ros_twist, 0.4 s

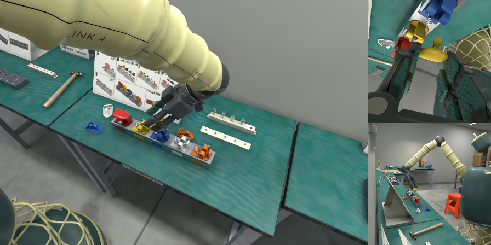R 631 -225 144, -43 53 -73, -79 -62 1, 35. Base. Camera 377 -571 637, 48 42 -77, 67 -74 1

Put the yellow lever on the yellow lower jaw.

twist: {linear: {x: -0.023, y: 0.158, z: -0.041}, angular: {x: 0.52, y: 0.27, z: -0.79}}
gripper: {position: 0.026}
cmd_vel: {linear: {x: 0.000, y: 0.000}, angular: {z: 0.000}}
